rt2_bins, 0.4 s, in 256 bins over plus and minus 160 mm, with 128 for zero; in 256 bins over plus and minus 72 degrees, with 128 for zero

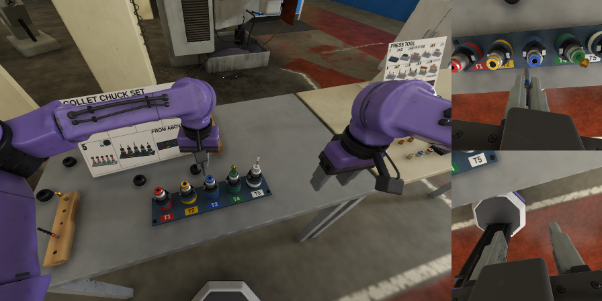R 356 -248 1104, 1 0 -100, 19 -98 0, 59. L 443 65 1061, -1 1 -100, 0 -100 -1, 8. Base. Head 0 49. Camera 129 -1 1473, 66 0 -75, 0 -100 0

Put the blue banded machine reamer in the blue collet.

0 128 128 128 128 128 128 94 129 126 115 128 128 128 255 128 128 128 128 128
